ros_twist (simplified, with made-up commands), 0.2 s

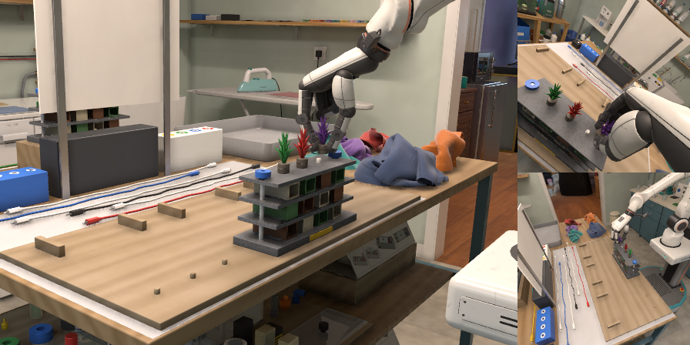R 527 -32 1026, 0 0 -100, 99 11 0, 11, tips 22 49 176, 34 81 178, 8 81 178, -14 61 79, -31 60 72. Base. Camera -74 975 1233, 59 -78 -23, -79 -61 3

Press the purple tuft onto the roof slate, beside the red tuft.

twist: {linear: {x: 0.001, y: -0.003, z: 0.002}, angular: {x: 0.00, y: 0.00, z: 0.00}}
gripper: {position: 0.000}
thumb: {thumb_x: 0.000, thumb_y: 0.000, thumb_z: 0.000}
index: {index_x: 0.000, index_y: 0.000, index_z: 0.000}
middle: {middle_x: 0.000, middle_y: 0.000, middle_z: 0.000}
ring: {ring_x: 0.000, ring_y: 0.000, ring_z: 0.000}
little: {little_x: 0.000, little_y: 0.000, little_z: 0.000}
cmd_vel: {linear: {x: 0.000, y: 0.000}, angular: {z: 0.00}}
